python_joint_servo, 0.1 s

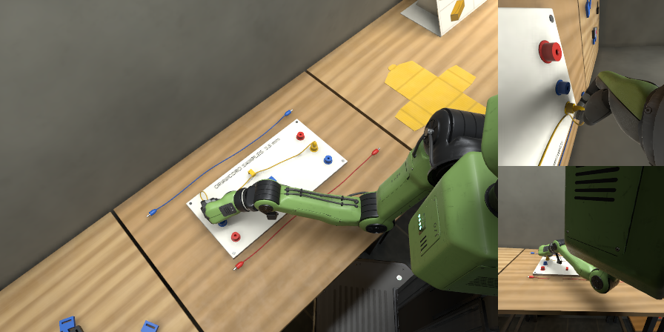R joints 10 -3 95 -44 -66, 617 -165 45, 59 -51 -63, 67 74 3, 1, tips 14 35 124, 16 57 125, 7 45 63, -10 43 56. Torso joints 717. Base. Camera 369 298 1104, 12 -49 -86, -99 -13 -6
arm.servo_j([0.175, -0.058, 1.657, -0.768, -1.158])
arm.gripper.move(0.001)
arm.move_thumb(0.014, 0.035, 0.124)
arm.move_index(0.016, 0.057, 0.125)
arm.move_middle(0.007, 0.045, 0.063)
arm.move_ring(-0.010, 0.043, 0.056)
torso.move(0.717)
base.move(0.000, 0.000, 0.000)

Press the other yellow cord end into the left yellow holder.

arm.servo_j([0.171, -0.053, 1.645, -0.765, -1.154])
arm.gripper.move(0.000)
arm.move_thumb(0.020, 0.063, 0.111)
arm.move_index(0.022, 0.028, 0.110)
